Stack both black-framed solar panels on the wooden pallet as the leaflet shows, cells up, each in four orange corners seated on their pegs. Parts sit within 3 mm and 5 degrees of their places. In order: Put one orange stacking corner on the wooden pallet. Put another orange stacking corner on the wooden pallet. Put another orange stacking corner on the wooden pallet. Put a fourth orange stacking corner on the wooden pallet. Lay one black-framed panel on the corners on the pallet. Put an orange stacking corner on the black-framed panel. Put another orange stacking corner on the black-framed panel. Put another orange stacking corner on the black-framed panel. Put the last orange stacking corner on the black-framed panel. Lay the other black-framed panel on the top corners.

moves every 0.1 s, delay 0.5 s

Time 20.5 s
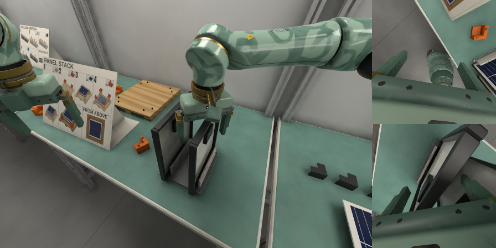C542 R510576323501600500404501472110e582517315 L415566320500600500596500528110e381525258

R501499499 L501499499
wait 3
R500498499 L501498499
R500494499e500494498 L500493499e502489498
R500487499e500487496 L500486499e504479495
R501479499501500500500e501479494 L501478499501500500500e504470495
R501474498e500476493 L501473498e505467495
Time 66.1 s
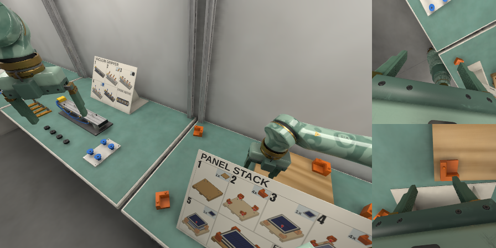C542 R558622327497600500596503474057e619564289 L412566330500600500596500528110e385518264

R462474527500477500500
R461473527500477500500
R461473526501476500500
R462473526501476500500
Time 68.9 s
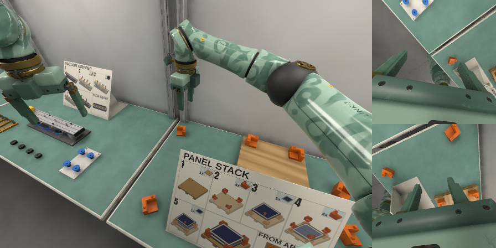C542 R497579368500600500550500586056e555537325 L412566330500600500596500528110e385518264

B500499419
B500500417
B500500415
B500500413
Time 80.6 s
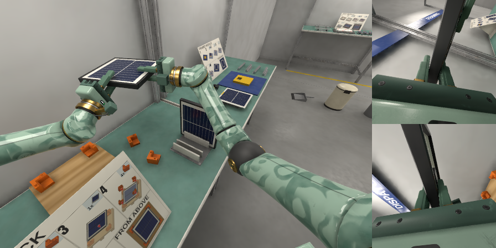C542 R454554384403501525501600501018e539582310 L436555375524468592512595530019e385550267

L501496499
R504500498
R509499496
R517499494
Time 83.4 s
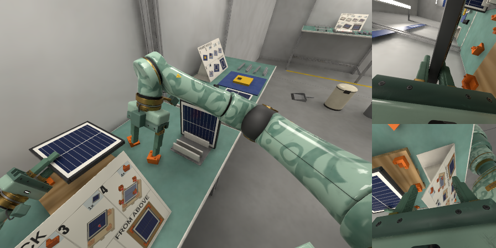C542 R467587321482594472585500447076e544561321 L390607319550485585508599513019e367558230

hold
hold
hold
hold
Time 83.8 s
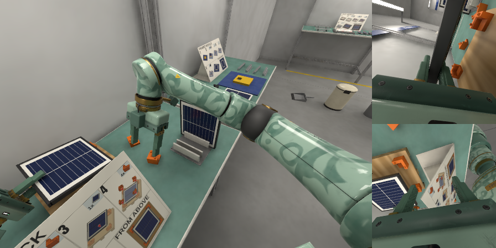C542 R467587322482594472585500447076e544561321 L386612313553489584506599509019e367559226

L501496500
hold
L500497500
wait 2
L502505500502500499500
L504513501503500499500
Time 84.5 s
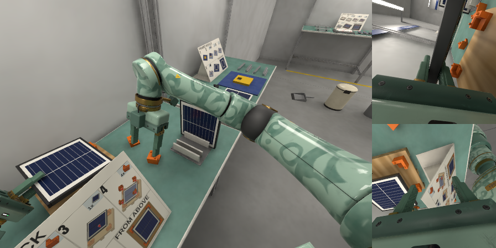C542 R467587322482594472585500447076e544561321 L386611313553489584506599509019e366558226

L504519502
L504518502502500499500
L503517501
L502516500
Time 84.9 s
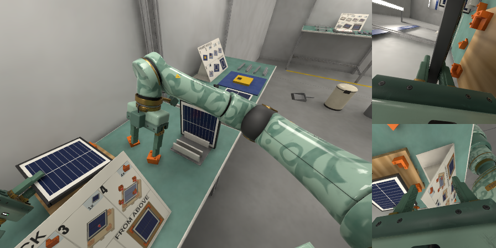C542 R467587322482594472585501447076e544561321 L385612313553489584506599509019e367559227

L501515500
L501515500
L501513500
L501511500
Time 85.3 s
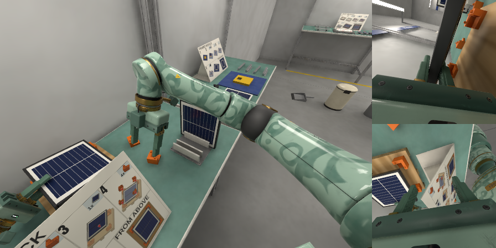C542 R467587322482594472585500447076e544561321 L387620314553487584506599511019e370567232

L501508500498500501500
L501509499495500503500
L500509498493500505500
R499500500 L500510498490500507500
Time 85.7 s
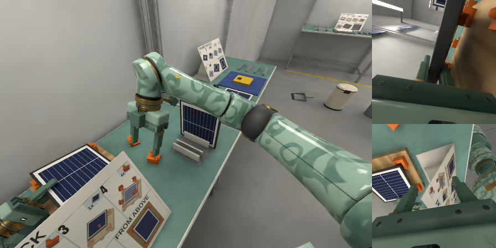C542 R467587322482594472585501447076e544561321 L387628314553488584506599511019e373573235

L499509497488500508500
L499507497488500508500
L499502497492500506500
hold
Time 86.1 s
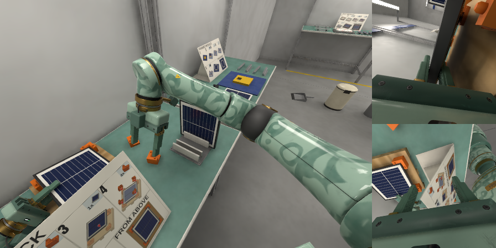C542 R467587322482594472585501447076e544561321 L387630315553495585503600504019e372571235

hold
L500499500
hold
hold
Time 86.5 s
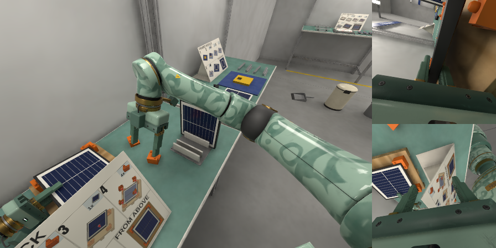C542 R467587322482594472585501447076e544561321 L387633314553512584494599490018e370565234

L500500500
hold
hold
hold
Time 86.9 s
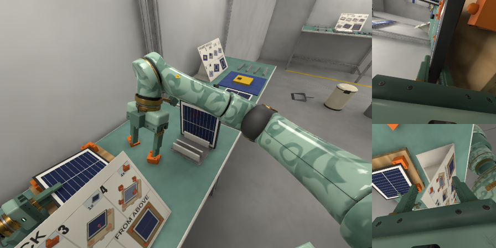C542 R467587322482594472585501447076e544561321 L387633314553513584493599489018e370564234

L502501501501500500500
L503504502502500499500
L503506502503500498500
L501507501503500498500
L501506500503500498500
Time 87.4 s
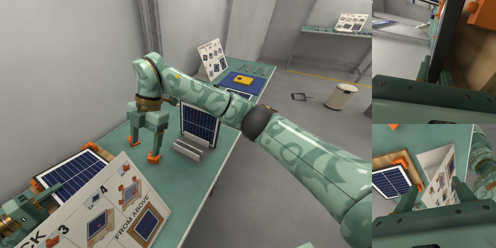C542 R467587322482594472585501447076e544561321 L386634314553513584493599490018e370565234

L501505500503500498500
hold
hold
hold
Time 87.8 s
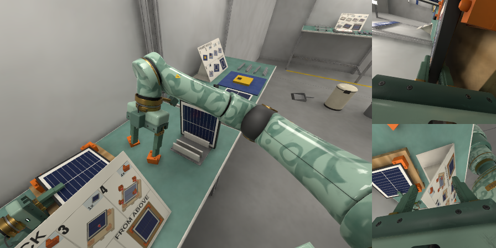C542 R467587322482594472585501447076e544561321 L387636315554506584496600495018e372569236

L500499500500499500512
hold
hold
hold
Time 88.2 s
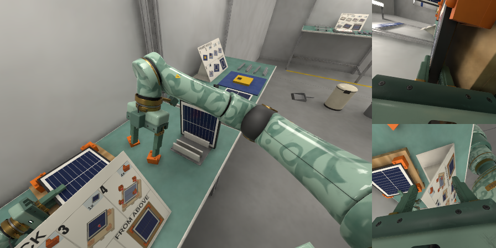C542 R467587322482594472585501447076e544561321 L387637315554504584498600497018e374573237

L500500499498500502500
L498501496495500504500
L496502493492500505500
L495503490492501505500e492486490
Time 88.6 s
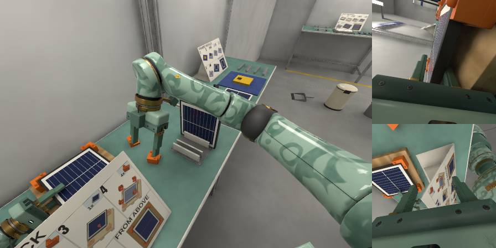C542 R467587322482594472585501447076e544561321 L387637315553504585498600497030e374573236

L492502487494501504500e493490486
L490501485497500502500e495494486
L489500482e495496487
L488499480
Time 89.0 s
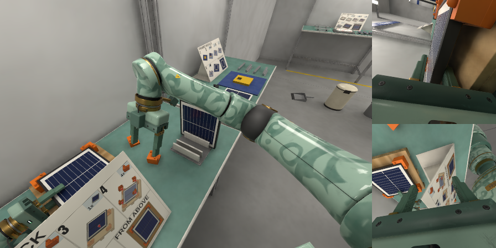C542 R467587322482594472585501447076e544561321 L386638314553511584494599491030e372569235

L486498477
L484497474
L486487477500499500500
L492470488499498500500
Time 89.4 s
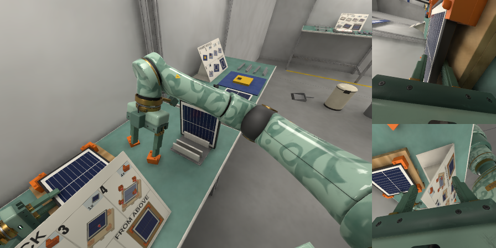C542 R467587322482594472585501447076e544561321 L383639308553518583491598485030e369567230

L492469493497489499500
L486488488494475497500
L481506484490466496500
L478515483486463495500
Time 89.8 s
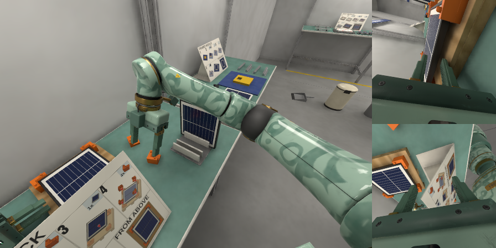C542 R467587322482594472585501447076e544561321 L377636299552518583491598485030e367563224

L477517485484464494500
L475516486482465493500
L474513487481467493500
L474510487481470492500
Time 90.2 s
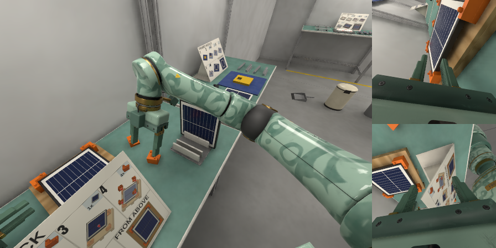C542 R467587322482594472585501447076e544561321 L371630294525524594500597475030e364554209

L473509486481473491540
L471509484480474490540
L469509482480474490540
L468507479480475489513
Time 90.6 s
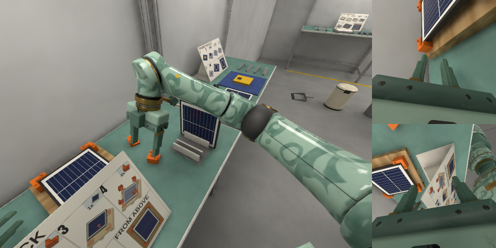C542 R467587322482594472585501447076e544561321 L361636288482547587526587459030e365550202

L466506474479476487500
L464503470479477485500
L464501464481479483500
L465499458483481482500
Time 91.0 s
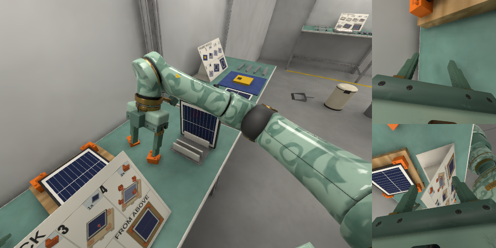C542 R467587322482594472585501447076e544561321 L350640282462571559555569453072e364548201

L467497454487484482500
L470496453490487482500
L473496453492489484500
L477496455493491486500
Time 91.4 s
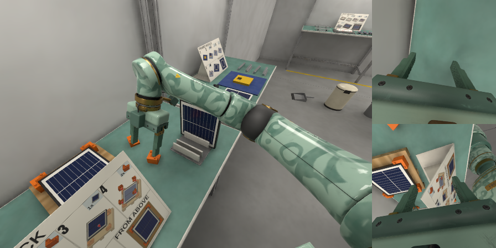C542 R467587322482594472585501447076e544561321 L334642267469593521584537461076e364546201

L483496463495493489500
L489497474497495492500
L495499486499497496500
hold
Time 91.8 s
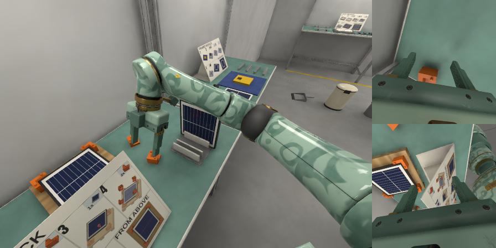C542 R467587322482594472585501447076e544561321 L322641247490599504596510474076e365545199

hold
L500499500
hold
L501502501
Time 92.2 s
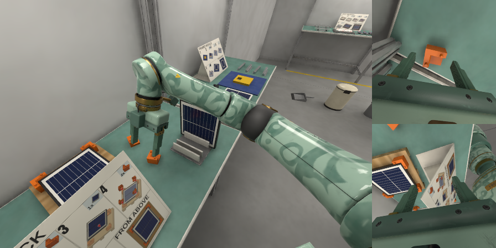C542 R467587322482594472585501447076e544561321 L318640238500600500598500480076e365545200

L503511504500501500500
L505519506
L504524505
L501523502
L500516500500500500500
